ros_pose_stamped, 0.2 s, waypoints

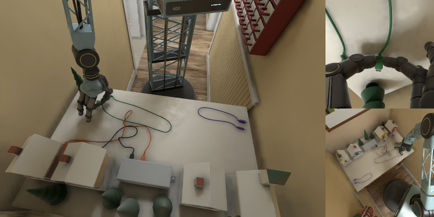R 423 -506 32, 10 -11 -99, 65 -75 15, 10, tips 0 -18 157, 30 98 174, 0 15 160, -30 95 176. Base. Camera 923 -321 676, -52 15 -84, 24 97 2
pose: {position: {x: 0.4230, y: -0.5056, z: 0.0319}, orientation: {x: 0.934, y: 0.349, z: 0.026, w: 0.070}}
gripper: {position: 0.0102}
thumb: {thumb_x: 0.0000, thumb_y: -0.0184, thumb_z: 0.1572}
index: {index_x: 0.0303, index_y: 0.0981, index_z: 0.1743}
middle: {middle_x: 0.0000, middle_y: 0.0151, middle_z: 0.1596}
ring: {ring_x: -0.0303, ring_y: 0.0948, ring_z: 0.1760}
base: {forward: 0.0000, left: 0.0000, turn_left: 0.000}

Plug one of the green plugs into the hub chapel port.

pose: {position: {x: 0.4234, y: -0.5062, z: 0.0318}, orientation: {x: 0.934, y: 0.349, z: 0.026, w: 0.069}}
gripper: {position: 0.0000}
thumb: {thumb_x: 0.0000, thumb_y: -0.0087, thumb_z: 0.1520}
index: {index_x: 0.0303, index_y: 0.0941, index_z: 0.1767}
middle: {middle_x: 0.0000, middle_y: -0.0005, middle_z: 0.1508}
ring: {ring_x: -0.0303, ring_y: 0.0941, ring_z: 0.1758}
